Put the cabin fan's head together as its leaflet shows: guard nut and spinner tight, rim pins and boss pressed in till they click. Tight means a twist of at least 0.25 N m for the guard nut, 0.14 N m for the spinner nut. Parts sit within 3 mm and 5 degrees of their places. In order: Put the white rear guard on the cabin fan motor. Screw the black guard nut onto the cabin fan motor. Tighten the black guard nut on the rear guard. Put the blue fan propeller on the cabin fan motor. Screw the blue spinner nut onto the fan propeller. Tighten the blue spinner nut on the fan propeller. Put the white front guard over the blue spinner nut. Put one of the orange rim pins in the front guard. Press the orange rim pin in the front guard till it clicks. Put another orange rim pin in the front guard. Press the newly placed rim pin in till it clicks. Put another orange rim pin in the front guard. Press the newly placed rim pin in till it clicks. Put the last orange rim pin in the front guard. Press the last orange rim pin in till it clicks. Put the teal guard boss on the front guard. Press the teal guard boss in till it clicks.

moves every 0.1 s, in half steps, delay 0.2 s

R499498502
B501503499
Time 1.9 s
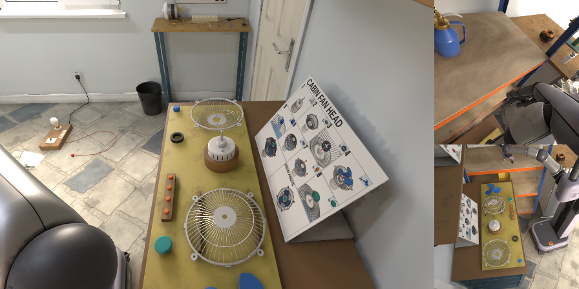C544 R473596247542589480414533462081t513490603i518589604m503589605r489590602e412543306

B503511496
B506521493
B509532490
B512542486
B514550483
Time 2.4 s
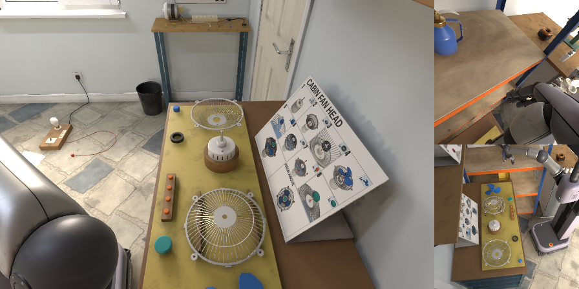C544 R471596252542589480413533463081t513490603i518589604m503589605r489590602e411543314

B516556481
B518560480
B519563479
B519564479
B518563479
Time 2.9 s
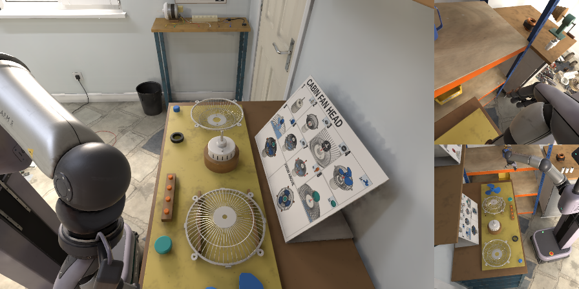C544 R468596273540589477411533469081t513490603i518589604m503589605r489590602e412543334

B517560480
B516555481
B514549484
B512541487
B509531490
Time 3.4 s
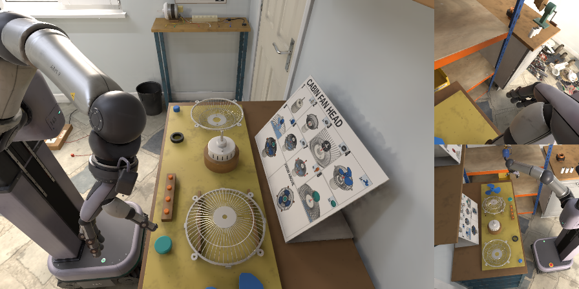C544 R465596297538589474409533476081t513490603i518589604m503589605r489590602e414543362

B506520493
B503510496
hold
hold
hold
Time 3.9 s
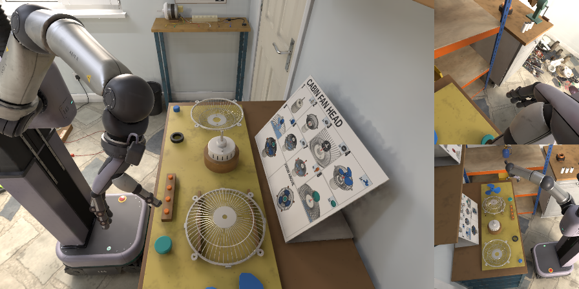C544 R465596306538589473408532478081t513490603i518589604m503589605r489590602e416543375

hold
hold
hold
hold
hold
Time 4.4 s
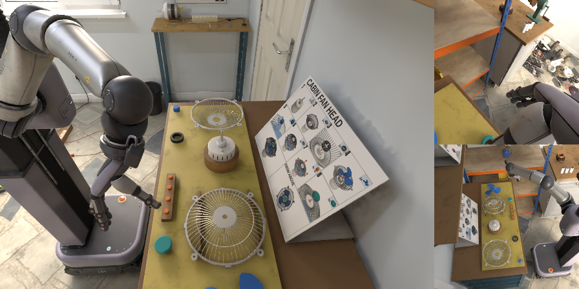C544 R465596306538589473408533478081t513490603i518589604m503589605r489590602e416543375

R498492503
R498480503e500482500
R499464502e500464500
R499446502e500450500
R498436503e498446499
R498438503e498448499
R499444502e498450499
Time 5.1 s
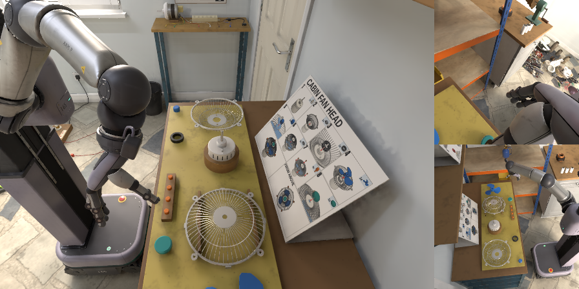C544 R465591306538589473408533478081t513490603i518589604m503589605r489590602e416538375

R499446502e501450498
R499446502e500450500
R499448502e500450500
R499450502e500450500
R499452502e500450500
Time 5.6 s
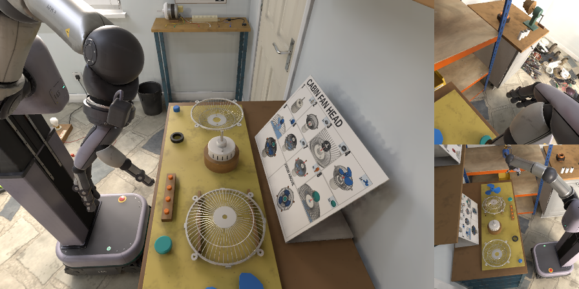C544 R465578306538589473408532478081t513490603i518589604m503589605r489590602e416527375

R499462502e502452501
R498476503e502468501
hold
hold
hold
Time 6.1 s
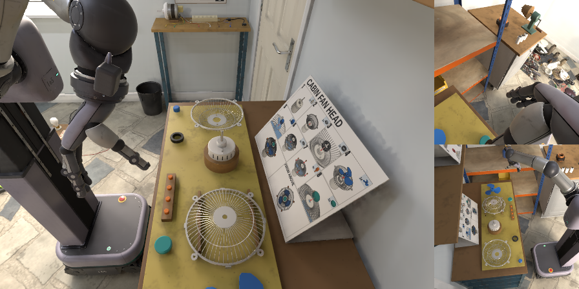C544 R465569306538589473408533478081t513490603i518589604m503589605r489590602e416516375

R499496502
R501498503500498500500
R509506508501492498500
R522518515504482498500
R538532523505470496500
R554546531506456494500
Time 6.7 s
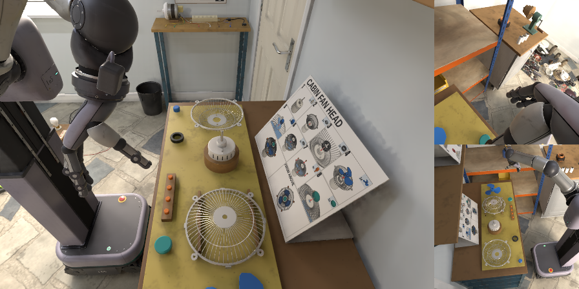C544 R467571307539589476409533474081t513490603i518589604m503589605r489590602e416516375

R568560546507444493500e510508507
R581572562508432491500e512510511
R589580579508422488500e512512511
R596586598506414484500e510512509
R595590617503408481500e510512509
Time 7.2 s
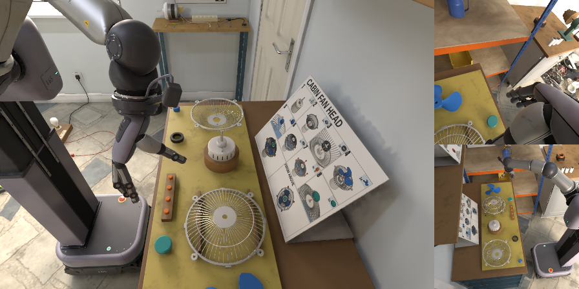C544 R480583316548588497426539445081t513490603i518589604m503590605r489590602e418517376

R593590637500402478500e512514511
R585586656498398474500e514514512
R575582671491396470500e513516513
R562574684486398467500e513516513
R546564693481402461500e513516513
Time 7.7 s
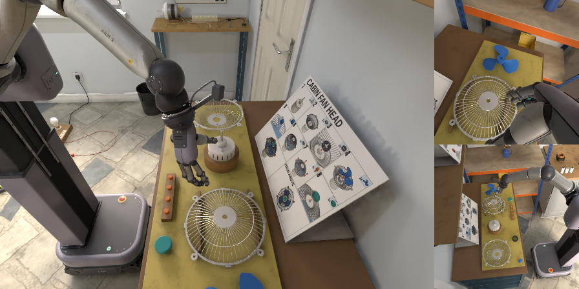C544 R501602345549580534486546412081t513490603i518589604m503590605r489590602e421521378

R527554696476408457500
R509542694469416453500e511516512
R492528690463424451500e511516512
R476514682459434450500e511516512
R461502669455442453500e509516511
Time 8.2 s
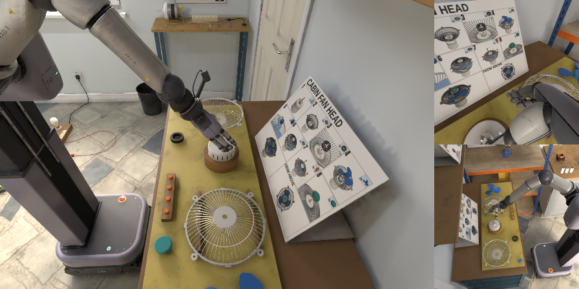C544 R508616387540575553559523423081t513490603i518589604m503590605r489590602e423525382

R445494656452452453500e509516511
R434486644448458455500e509518511
R427480634445464460500e511518512
R420478622445470468500e511520512
R419476609446474473500e510520514
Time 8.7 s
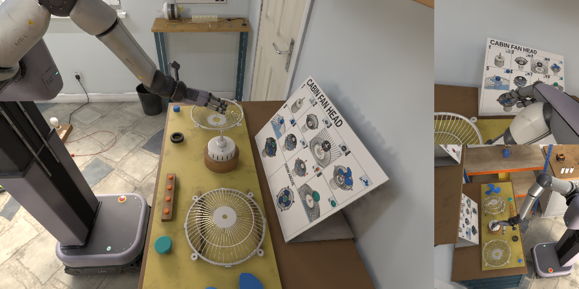C544 R496615425549578540585469457081t513490603i518589604m503590605r489590602e426529386

R420474593450478478500e508518513
R424470577453482480500e507516512
R429470563457486485500e507514512
R436470549462490489500e506512509
R444474537467492492500e504510508
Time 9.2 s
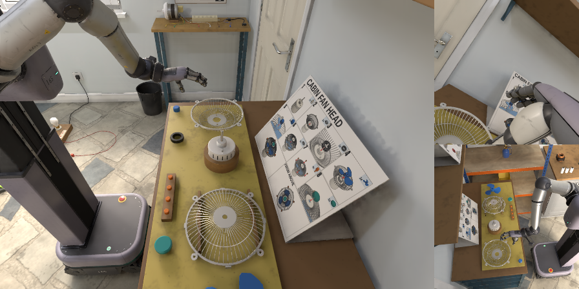C544 R481610443557580520582445484081t513490603i518589604m503590605r489590602e427532389

R452478528471494493500e503508507
R464480521477496494500e501506506
R474486514483498496500e502504504
R484490509e502502501
hold
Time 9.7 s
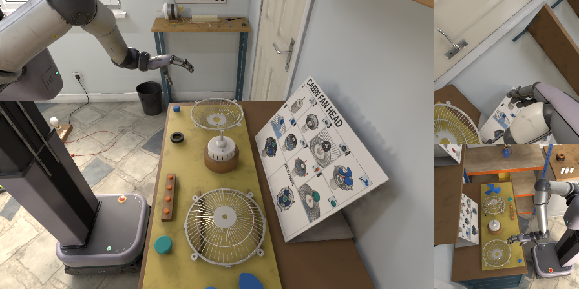C544 R470605449561579505579439502081t513490603i518589604m503590605r489590602e428534391

hold
hold
R498518499t500505501i500495501m500494500r500494500
R497538498t500511501i500488501m500488500r500488500
R494566498t500511501i500487501m500488500r500488500
R492586497t500512500i500489500m500488500r500488500
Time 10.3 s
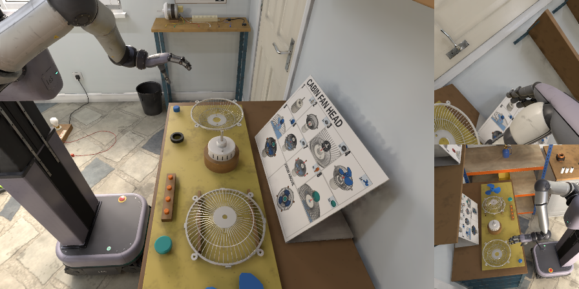C544 R469605450562579503579438503081t513490604i518588605m503589605r490589602e428535391

R491604496t500511500i500489500m500488500r500488500
R492612497498498499500t500512500i500489500m500488500r500488500e523588523
R497604498t500504500i500499500m500499500r500495500e523596513
R502588497t501516498i500493499m500496499r500495500e519584501
R508562498500500500500t500503500i500497500m500496500e512564496
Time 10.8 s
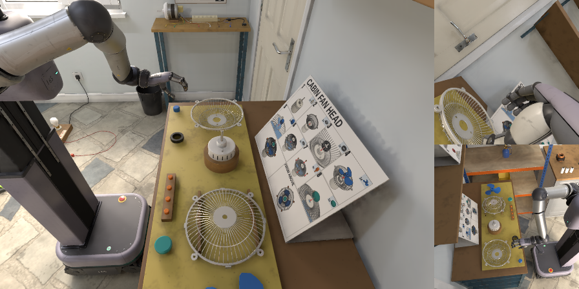C544 R468624449562579503579438504048t513508605i518569606m503569605r490569602e432547398

R510540499t500503500m500495500e507544497
R509520501t500508499i500494500m500497500e504520493
Rt500499500i500499500m500499500
hold
hold
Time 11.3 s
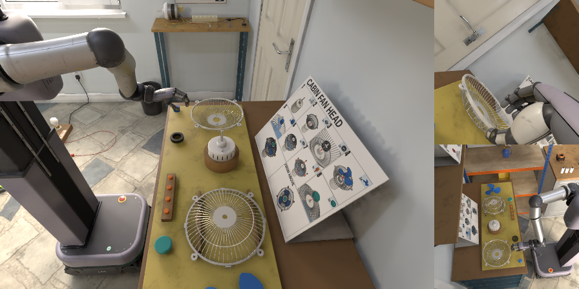C544 R469638449562579503578438504034t513517604i518563606m503564605r490564602e434561398

hold
Ri500501500
hold
hold
R497498501
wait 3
R504504501
R509510501
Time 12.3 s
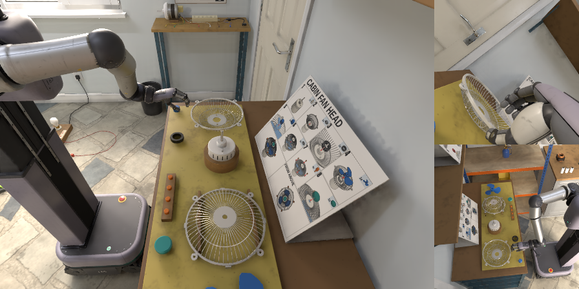C544 R470638449562579503578438504036t513515604i518564605m503564605r490564602e434561398

R514518500
R519524501
R523530501
R526532501e503536495
R525532502
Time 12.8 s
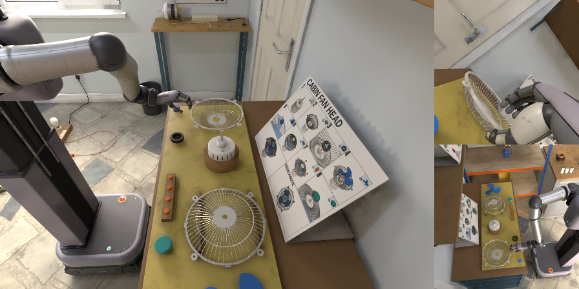C544 R473641449562579503578438504036t513515604i518564605m503564605r490564602e434563398

R522528500e503540488
R517522500e502532489
R513516499
R507510500
hold
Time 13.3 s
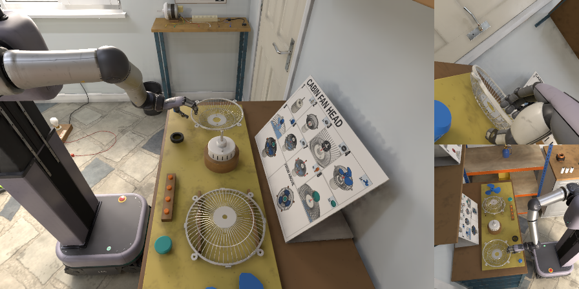C544 R478648449562579503579438504036t513515604i518564605m503564605r490564602e435571397

hold
hold
Rt500504500i500495500m500496500r500495500
Rt500505500m500495500
Ri500495500m500495500r500495500
Rt500504500i500494500m500495500r500495500
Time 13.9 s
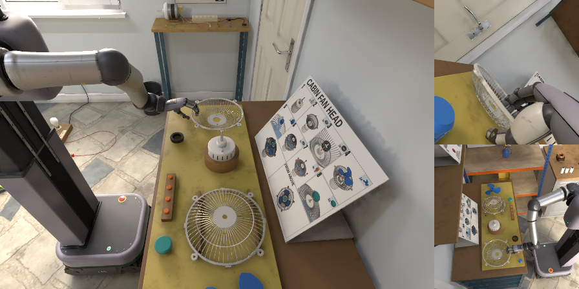C544 R478648449562579503579438504032t513517604i518561605m503562605r490562602e435572396

Rt500503500i500494500m500495500r500495500
Rt500504500i500494500m500495500r500495500
Rt500504500i500494500m500495500r500495500
Rt500504500i500494500m500495500r500495500
Rt500504500i500494500m500495500r500495500
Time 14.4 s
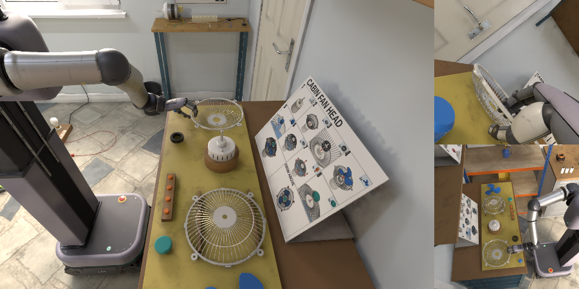C544 R478648449562579503579438504019t513522604i518553606m504554605r490554602e435572396

Rt500504500i500494500m500495500r500494500
Rt499504500i500499499m500495500r500494500
Rt499504500i500500499m500495500r500494500
Rt500505500m500495500r500495500
Rt500505500m500496500r500499499
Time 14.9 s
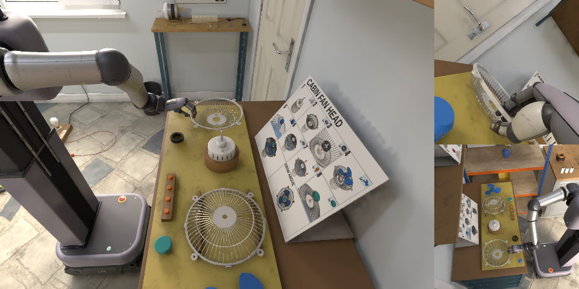C544 R478648449562579503578438504005t513529604i518547605m504546605r489546603e435572396

Rt500505500m500497500
Rt501506498i500497499m500499499r500497499
Rt502517493i499490497m500495497r501497499
Rt503526485i499485493m501492494r501495498
R499496502t504528484i499485492m501491494r501493497
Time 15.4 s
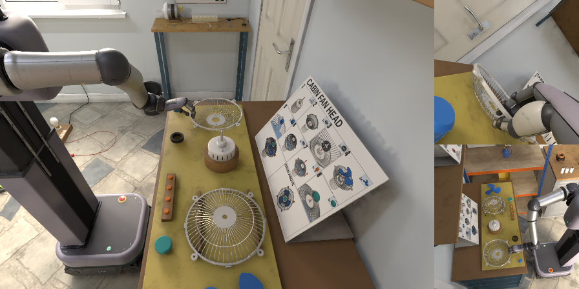C544 R478648449562579503579438504000t513533605i518547605m503543606r489545603e435572396

R497488501i499484493m501490495r501494497
R497478501t502527486i499485493m500489495
R499462497
R500446493t502527485r500496498
R500430478t502524488i500485493m502493496r500498499
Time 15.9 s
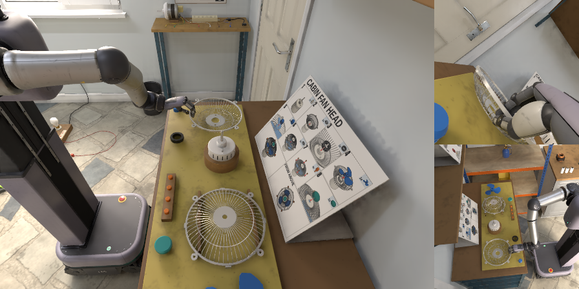C544 R478646449562579503579438504000t514535603i517545605m504542605r490543602e435571396

R500420464501502498500t501522489
R501410452
R500404447t500525487i497483492m501493496
R500402442499500497500t500527485m500492495r500496498
R501402441
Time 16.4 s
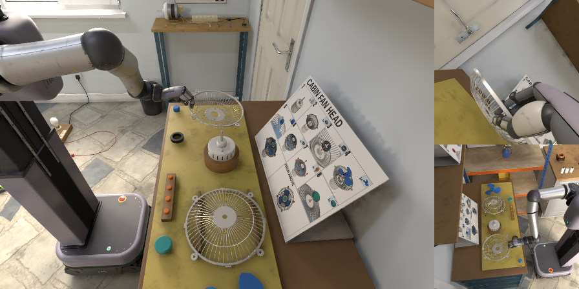C544 R479630442562578503578438504000t515534604i520545605m504541605r490544602e436558389

R502408436501500496500i498482491e479426423
R503418427e474436420
R503444413499502494500e475452416
R503470399499502494500
R504490390499500494500t499526485m502492495r501498500
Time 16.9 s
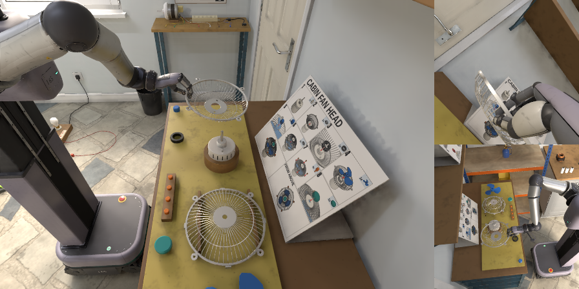C544 R480610426564577504577436503000t515535603i518546605m502541604r489542601e432538369

R503498389501500496500
R504500394501500496500
R502500405499502494500
R500500421
R501502438t498525486i498481490r500496498e477504448
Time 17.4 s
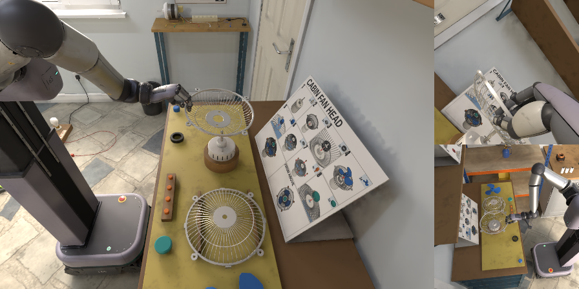C544 R481609404566575504575434503000t514535603i518546605m502541604r490543602e427535354

R501506460499500497500e486508464
R501510477
hold
R500504500
hold
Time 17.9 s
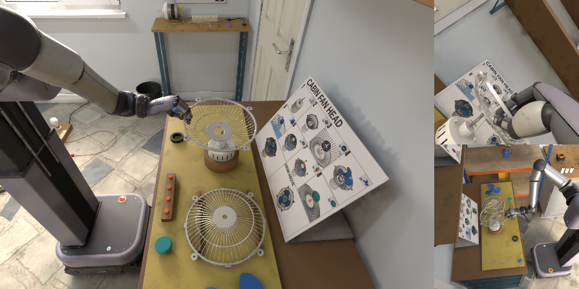C544 R482610393567574503574433503000t514535603i517546605m502541604r489542602e423535344

hold
hold
R499500502498496499500
R499502502498494496500t497525486r501498499
R499502502494490494500
R499504502493488493500
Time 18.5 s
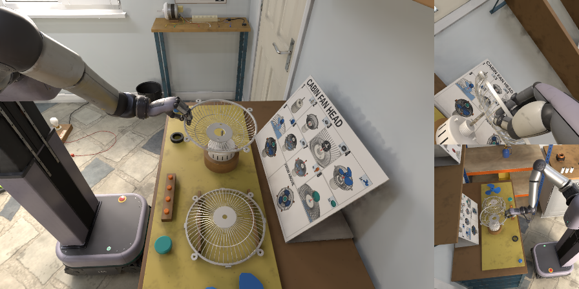C544 R482611393567574503574433504000t514535603i517546605m502541604r489542602e423536344

R499504502493486493500
R501506503491486492500
R501506503491484492500
R501508503491484492500
R500516500493488493500t497525486i499480489
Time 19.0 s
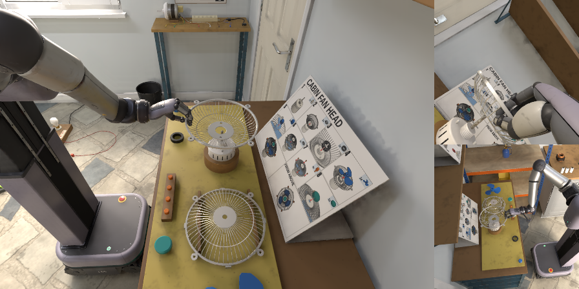C544 R482612393570571506570430513000t514535603i517546605m502541604r490542602e423537344

R500524500494492494500
R499532502
R498534503498496499500
R498530503
R499524502
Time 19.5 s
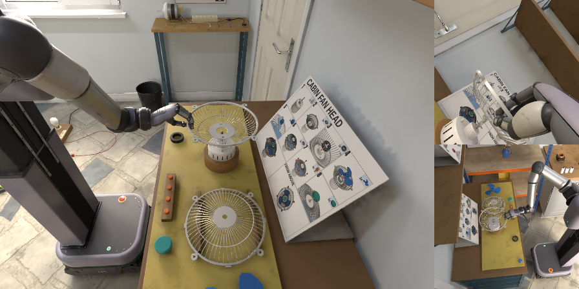C544 R483616392573568509565428522000t513535603i517545605m502541604r489543602e425540345

R499514502
Rt496525486
hold
hold
hold
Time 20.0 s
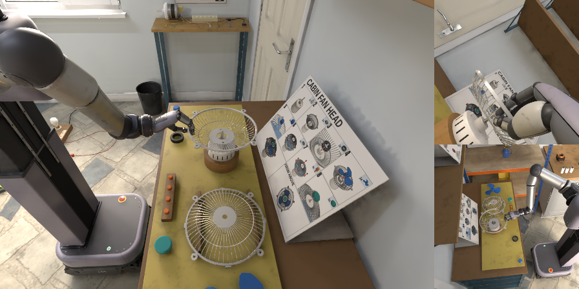C544 R483621393572568509565428523000t513535603i518545605m502541604r489543602e427544346

hold
R498498503501502498500
R498500503501504498500
R498502503502506497500
R498504503504508498500
R499504502504508498500
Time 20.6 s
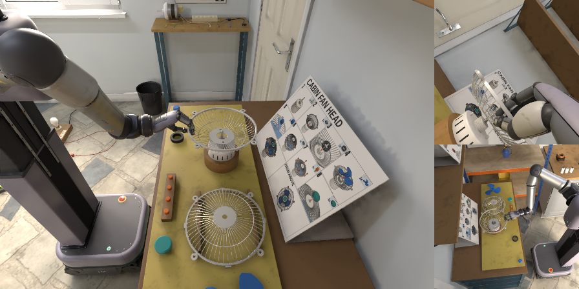C544 R483621393573568509565427522000t513534603i518545605m502541604r489543602e428544346

R498506503504508498500
R498506503
R498510503
R499512502t496525487m502491495
R499512502
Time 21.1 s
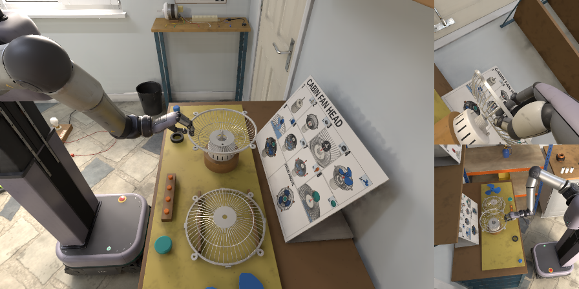C544 R483623393574567507565426517000t513534603i518545605m502541604r489543602e429547347

R497510501501500498500
R496510502t495525487m501492496
R499510502
R499512502
R499512502m500493496
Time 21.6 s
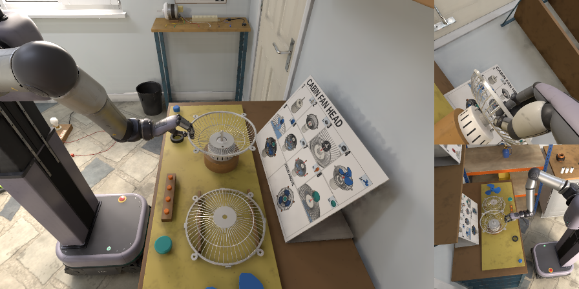C544 R483626393574567507565426516000t513534604i518545605m504541605r489543602e430550348

R498512503
R498510503
R498512503
hold
R499504502
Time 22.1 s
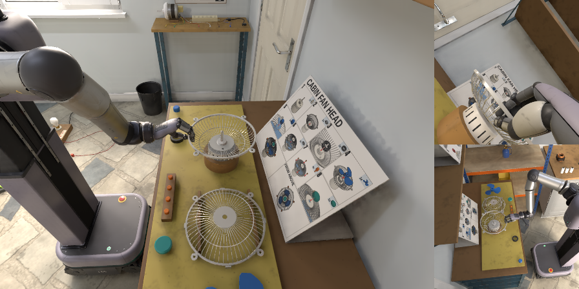C544 R483629393574567507565426516000t512534604i518545605m503541605r489543602e431552348

hold
hold
R499498502501500503500
R501494503504502505500
R502492501504502508500
R502492501506504509500
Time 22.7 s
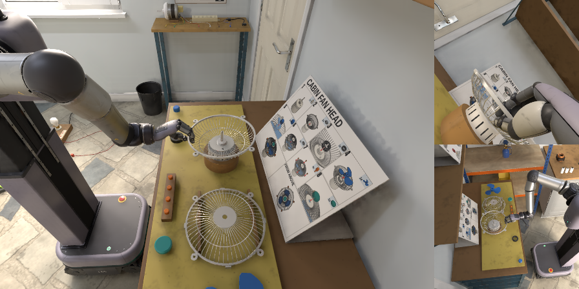C544 R483630393574567507565426516000t512534604i518545604m503541605r489543602e432553349

R501496503504502508500
R501504503504502505500
R501506503t497525487m501492495
hold
hold
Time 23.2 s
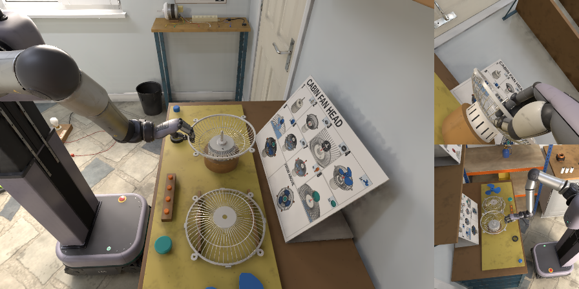C544 R483629393570571508570429512000t512534604i518544604m503541605r489543602e431551347

Rt498526487m498494497
hold
hold
R502498501502500501500m501492496
R502492501502500504500m501491495
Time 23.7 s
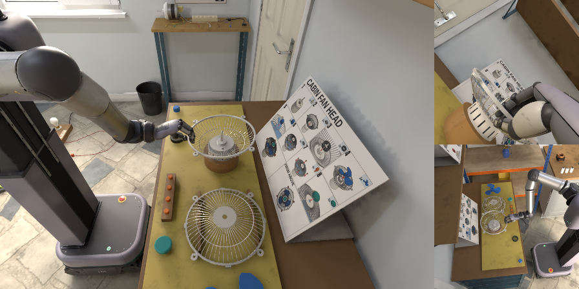C544 R483630393570571508570429512000t511534604i518544604m504542605r489544602e431552348

R502486501506502506500
R502484501507502507500m499493496
R502486501507502507500t499526486m501492495
R501490503504502508500
R501496503504502505500m502490494
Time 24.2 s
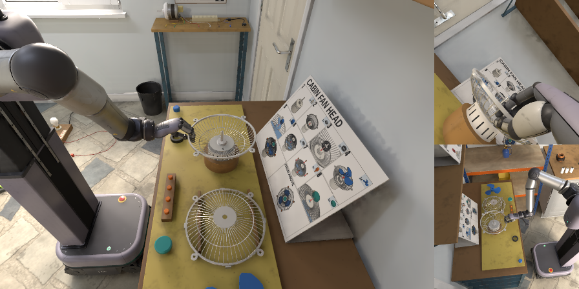C544 R483628393567573510573432509000t511533604i518544604m502541605r489544602e429549346

R499504502e499506494
R499510502e502512497
R499512502500500500500t499526487m500493497e504514498
R498510503m499494497
hold
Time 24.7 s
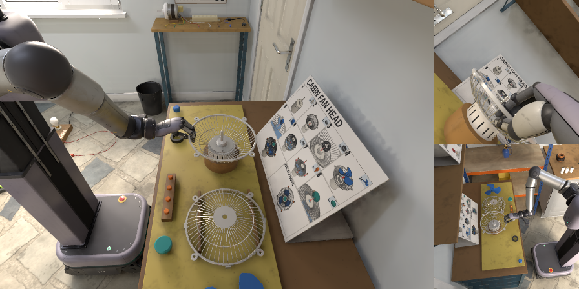C544 R483628393565575511575434506000t512533604i518544604m505542605r489544602e429549345

hold
hold
R501502503t500520491i499486493m499495497r500497499
R501500503t500507498i500495498m500498499r500499500
Rt500499500i500501500m500501500r500501500
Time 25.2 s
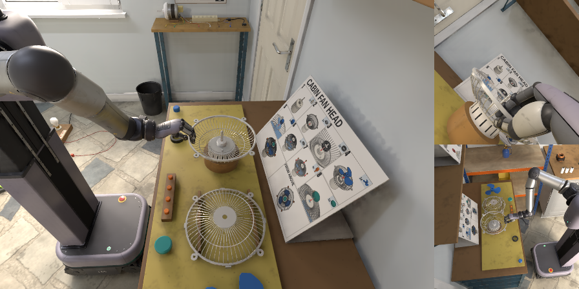C544 R483630393565575511575434506000t511533604i518544604m505542605r489544602e429550345

Rt500498500i501502500m501502500r500502500
Rt499497500i500503500m501504500r500504500
Rt499496500i500504500m501505500r500505500
Rt500487500i500513500m500515500r500512500
Ri500513501m499515500r501510499
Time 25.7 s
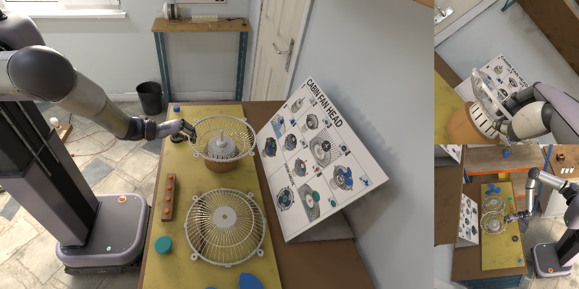C544 R483630393565575511575434506003t512530604i518547604m505545605r489547603e429550345

Rt501491500r501508499
Rm498505500r500506500
hold
hold
hold
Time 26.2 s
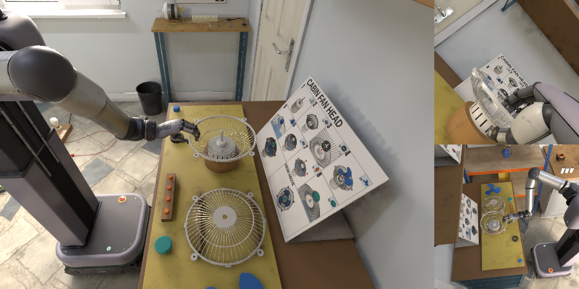C544 R483630393565575511575434506030t512518604i518560605m503560605r489560602e429551345

Rr500501500
R497496501
R488484499
R476472500
R460456502499500504500
R450448510499500509500
R454454529498498518500
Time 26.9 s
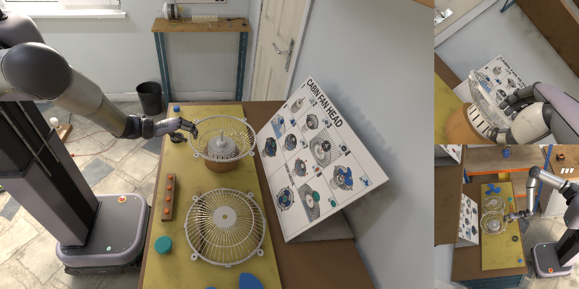C544 R481627393565575511575434507030t512518604i518560605m503560605r489561602e428549344

R463472552495498528500
R474486567495496535500
R479498575498496539500
R480516576498496539500
R480540573498496539500
